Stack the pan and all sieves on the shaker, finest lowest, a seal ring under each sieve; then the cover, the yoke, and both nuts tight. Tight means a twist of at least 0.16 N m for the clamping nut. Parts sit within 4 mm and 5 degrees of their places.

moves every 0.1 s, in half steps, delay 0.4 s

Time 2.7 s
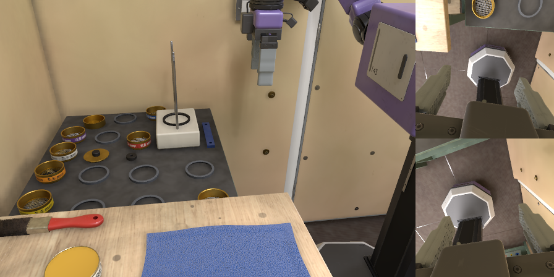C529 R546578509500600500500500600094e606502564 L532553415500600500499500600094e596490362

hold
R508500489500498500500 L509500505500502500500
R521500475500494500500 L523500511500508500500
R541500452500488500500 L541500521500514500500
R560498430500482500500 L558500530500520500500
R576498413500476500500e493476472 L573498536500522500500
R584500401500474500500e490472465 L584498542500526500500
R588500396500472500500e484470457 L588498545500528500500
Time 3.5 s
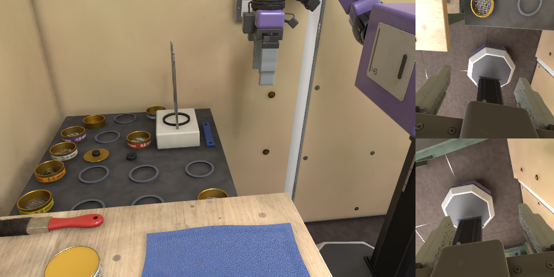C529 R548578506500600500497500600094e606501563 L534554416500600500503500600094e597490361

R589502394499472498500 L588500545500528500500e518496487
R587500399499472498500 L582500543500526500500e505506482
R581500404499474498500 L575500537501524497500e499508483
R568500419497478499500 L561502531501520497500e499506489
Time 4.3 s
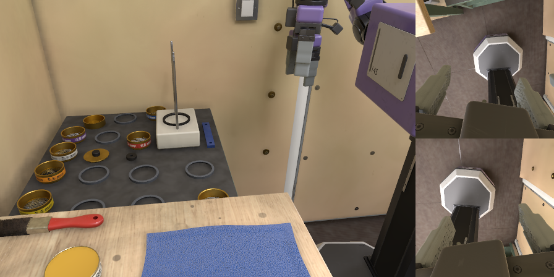C529 R573578476500600501470499595094e602491548 L559553429500600500529500596094e603488358

hold
hold
R499500498
B501500504
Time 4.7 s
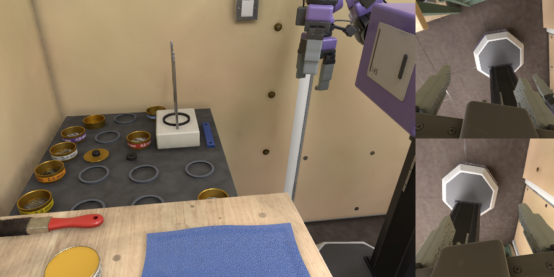C529 R578578471500600500466500594094e601490545 L563553431500600500534500594094e603488358

B505500515
B509500531
L496500497 B514501546
B518501559
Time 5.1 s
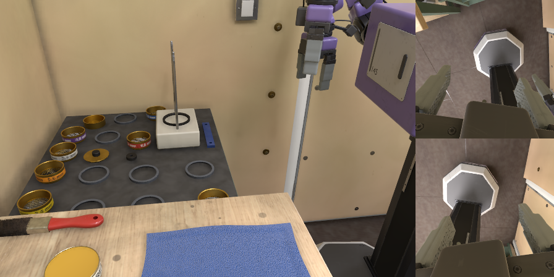C529 R578578471500600500466500594094e600490545 L563553431500600500534500594094e603488358

R498500496 L499500494 B522501568
R498500496500498500500 B523502575
B524502579
B524502579
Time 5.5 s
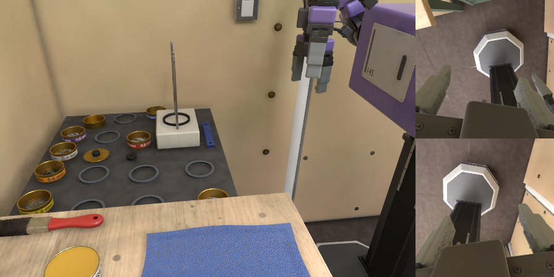C529 R571578462500600500455500589094e585490538 L561553421500600500523500597094e609488353

B523502573
B521501567
B518501557
B514501545
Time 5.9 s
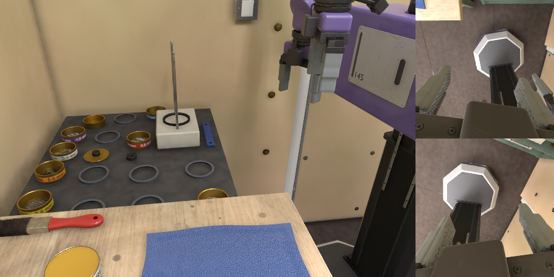C529 R561578444500600500436500577094e558490521 L560553401500600500501500600094e622488345

R502500504 B509501530
L502500504 B504500513
R503500505500502500500 L500498504 B501500500
B501500491
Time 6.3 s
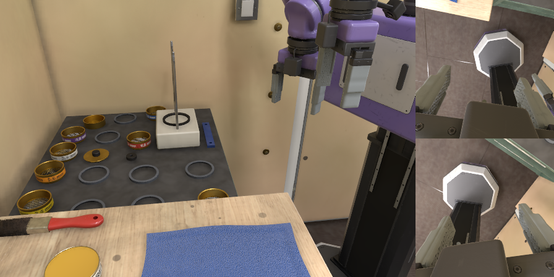C529 R556578428500600500424500565094e541490504 L562553385500600500485500599094e633488341

B502500483
B503500476
R497500499 L497502499 B504500469
B506500462
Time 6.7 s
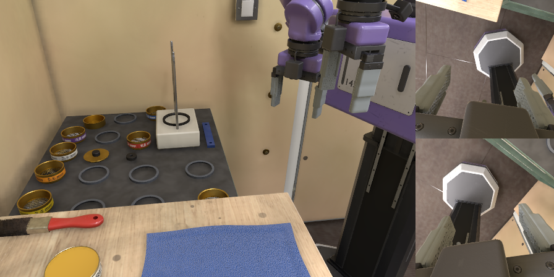C529 R555578427500600500424500565094e539490502 L562553384500600500483500599094e633488341

L499500503 B507500455
B507500449
B508500443
L499500503 B509500437
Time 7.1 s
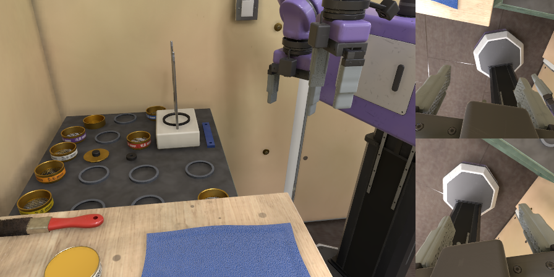C529 R552578432500600500429500571094e542490508 L556553389500600500491500600094e623488340

R501500502 B510500432
B510500427
B511499423
L501500502500502500500 B512499418
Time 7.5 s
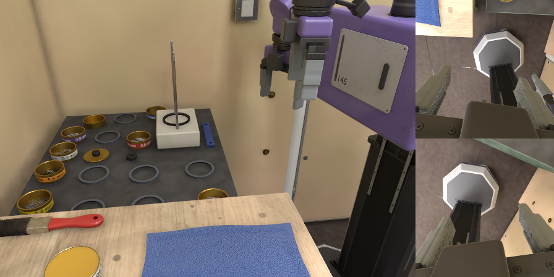C529 R548578442500600500441500581094e550490519 L545553400500600500506500600094e604488341

B512499415
B512499413
B513499411
B513499409
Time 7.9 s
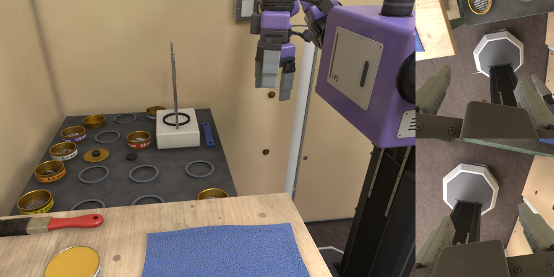C529 R546578457500600500459500591094e563490532 L533553416500600500527500596094e579488347

B513499407
B513499406
B514499407
B513499408
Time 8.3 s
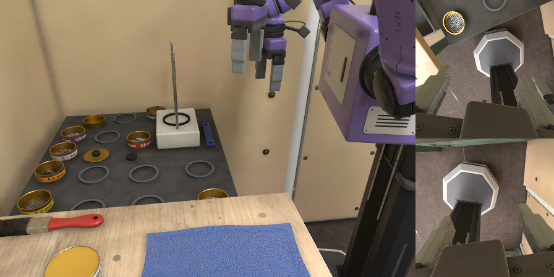C529 R546578475500600500483500598094e582490544 L525553438500600500550500586094e552488359

B513499409
B513499411
B513499414
B512499417
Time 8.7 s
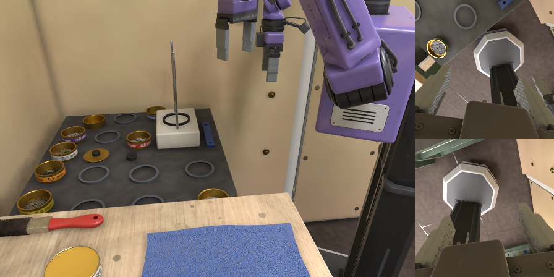C529 R552578493500600500508500600094e604490550 L521554463500600500571500571094e528488380

B511499420
B510499425
B510499430
B509499436
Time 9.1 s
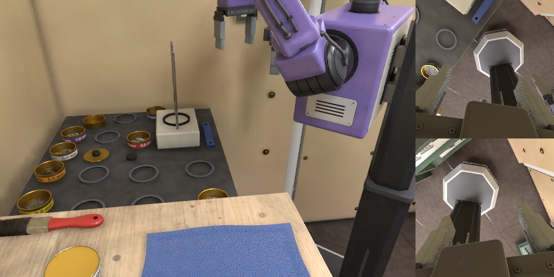C529 R561578508500600500532500595094e625490551 L524554486500600500586500552094e510488404

B509499441
B508499447
L499498498 B507500453
B505500460
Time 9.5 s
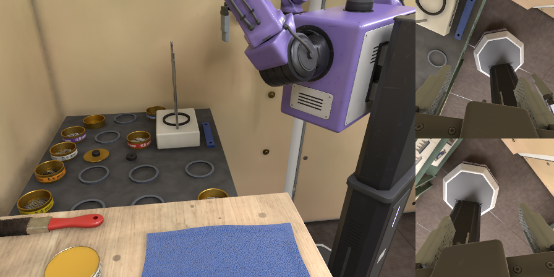C529 R571578518500600500550500587094e642490548 L531553504500600500594500534094e501488426

B505500467
L499500498500498500500 B504500474
B503500481
R498500501 B501500488
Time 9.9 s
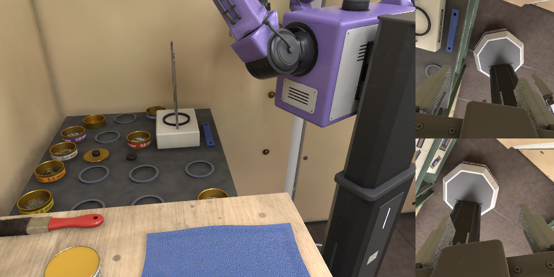C529 R579578524500600500561500579094e654490544 L537553516500600500598500521094e497488442

R497500499 L499500498
hold
hold
hold
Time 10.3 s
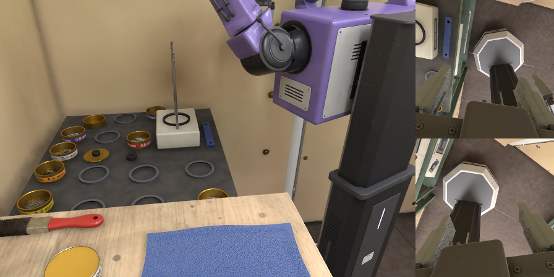C529 R583578526500600500566500575094e658490541 L540554520500600500599500515094e496488450

hold
hold
hold
hold
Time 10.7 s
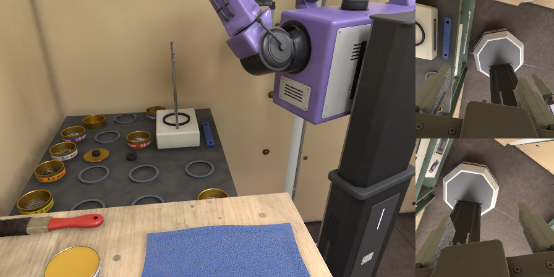C529 R582578526500600500566500575094e658490541 L540553520500600500599500515094e496488450

R500496500 L500496500
R500484500e500484500 L500484500e500484500
R500466500e500466500 L500466500e500466500
R500446500e502448499 L500446500e502448499
R500432500e505440496 L500430500e503440496
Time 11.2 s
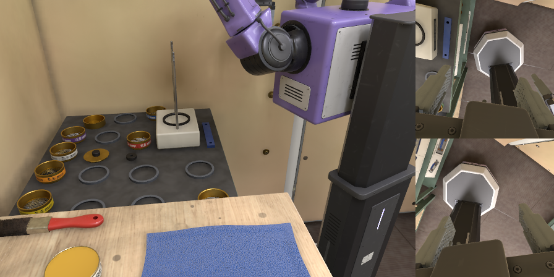C529 R582578526500600500566500575094e658490541 L540553520500600500599500515094e496488449

R500432500e503440496 L500432500e503440496
R500436500e504442498 L500436500e502442499
R500444500e500444500 L502444499e500444500
R500446500e500444500 L500446500e500444500
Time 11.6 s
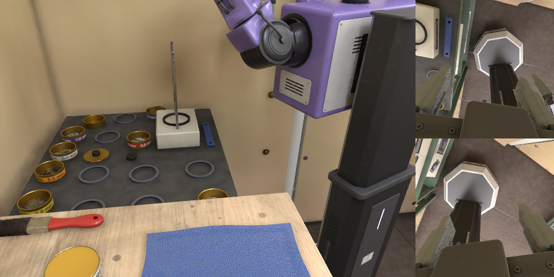C529 R582571526500600500566500575094e658483541 L540546520500600500599500515094e496482449

R500446500e500444500 L500446500e500444500
R502446499e498444501 L500448500e498444501
R502456499e494444505 L502456499e495446504
R500472500 L502472499e495462504
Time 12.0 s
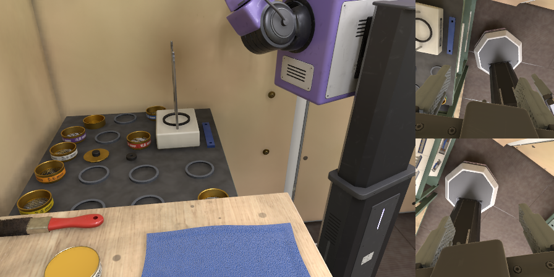C529 R582561526500600500566500575094e659474541 L540537520500600500599500515094e496473449

R500488500
L498496501
hold
hold
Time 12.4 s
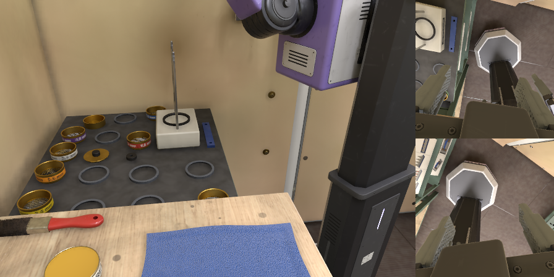C529 R583554526500600500566500575094e658466541 L540529520500600500599500515094e496464450

hold
L487498500500498500500e485510496
L469500499503494501500e471522494
L443510501504490500500e457532483
L421524502505486502494e450538475
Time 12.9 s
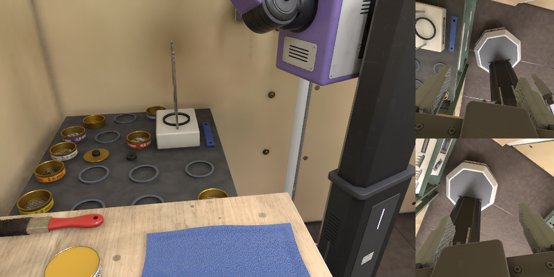C529 R582553526500600500566500575094e658465541 L540529520500600500599500515094e496464450

L401538501507484501500
L385548501508482503500
L377554501510480502500
L370560502511478504500
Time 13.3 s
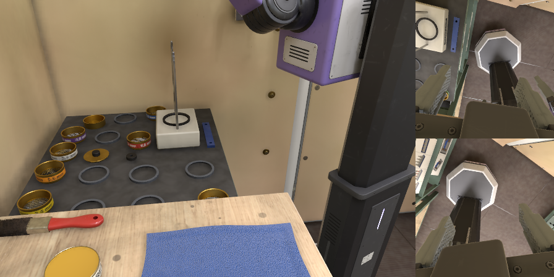C529 R583553526500600500566500575094e658465541 L535529520500600501598500519093e490468448

L368562503511476504500e449564453
L368566503512476506500e453566456
L370568502512476506500e457568461
L370570502510478506500e462566463
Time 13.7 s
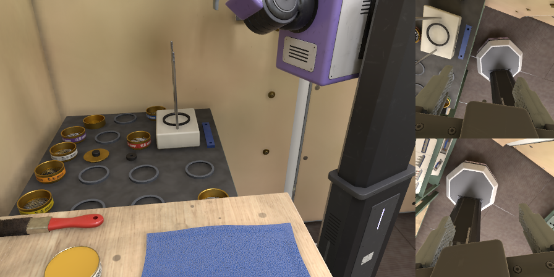C529 R582553526500600500566500575094e658465541 L517537520499600506596499528088e482476440

L371572504510478506500e467564467
L374574504511478508500e472562473
L374576504511478508500
L374578504511478508500
